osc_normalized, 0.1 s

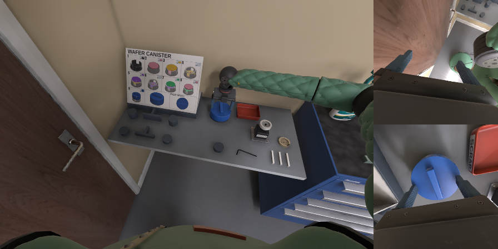R 785 -220 917, 0 0 -100, -18 -98 0, 94. L -9 453 1543, 47 19 -86, 0 -98 -22, 110. Base. Head -2 52. Camera 136 -5 1593, 62 -2 -79, -3 -100 0

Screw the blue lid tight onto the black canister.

[0.000, 0.000, 0.000, 0.000, 0.000, 0.000, -0.71, 0.000, 0.000, 0.000, 0.000, 0.000, 0.000, -1.00, 0.000, 0.000, 0.000, 0.000, 0.000]
